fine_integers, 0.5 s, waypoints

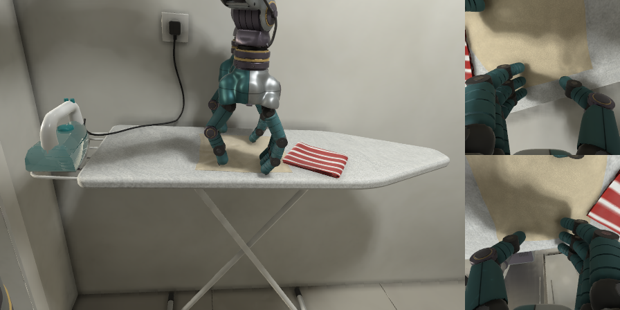R 521 507 913, 2 -1 -100, 99 -14 2, 85, tips 0 -58 232, 37 55 235, 0 55 235, -37 55 235. L 534 721 914, 1 -1 -100, -92 38 -2, 84, tips 0 57 232, 37 -55 235, 0 -55 234, -37 -55 235. Camera 392 -200 1262, 12 89 -43, 99 -10 7
52108,50677,91311,23547,20469,149,8457,0,-5809,23179,3685,5480,23471,0,5479,23471,-3685,5477,23471,53431,72099,91380,-17400,26101,-255,8436,0,5745,23180,3685,-5475,23454,0,-5521,23449,-3685,-5521,23464

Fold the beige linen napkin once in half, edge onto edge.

52100,50687,90428,23569,20479,231,8506,0,-5818,23169,3685,5498,23477,0,5497,23476,-3685,5496,23476,53400,72075,90395,-17377,26076,-271,8493,0,5737,23167,3685,-5473,23439,0,-5520,23435,-3685,-5490,23456
